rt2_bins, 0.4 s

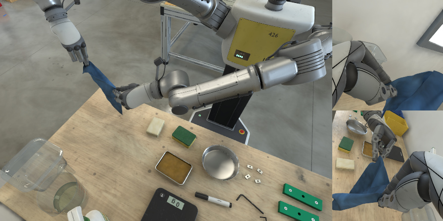R 585 -558 319, -1 0 -100, 47 88 0, 0, tips 17 44 136, 18 57 136, 7 48 67, -11 47 60. L 612 -412 256, -19 -88 -42, -98 21 0, 0, tips 17 -43 135, 18 -57 136, 7 -48 67, -11 -47 60. Camera 948 -49 759, -54 -26 -80, -44 90 1

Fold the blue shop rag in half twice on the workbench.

0 136 131 109 129 128 105 255 128 128 128 128 128 128 128 128 128 128 128 128 130 136 180 168 120 129 255 128 128 128 128 128 128 128 128 128 128 128 128
